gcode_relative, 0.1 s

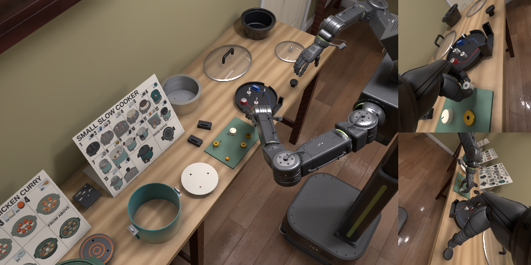R 383 -60 201, 0 0 -100, 34 94 0, 81, tips 13 -10 103, 18 89 104, 3 90 105, -11 90 102, -24 88 86. L 465 207 47, 0 0 -100, -67 75 0, 12, tips 13 -28 104, 20 -53 105, 5 -52 105, -8 -34 49, -18 -34 44. Base. Camera 28 1213 1399, 36 -48 -80, -81 -59 0

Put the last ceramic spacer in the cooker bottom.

T2 G91 G1 X8.0 Y-20.9 Z9.0 A0.0 B0.0 C-3.9 S0.0
